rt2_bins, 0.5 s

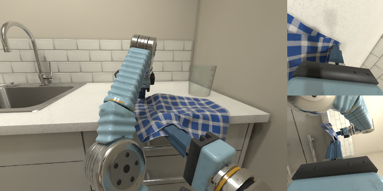R 69 346 916, -38 92 8, 3 -8 100, 2. L 18 619 929, 1 53 -85, 0 85 53, 0. Camera -21 95 1088, 9 95 -29, 100 -9 0

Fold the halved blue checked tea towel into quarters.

0 128 126 128 128 128 128 255 128 132 128 128 128 128 255
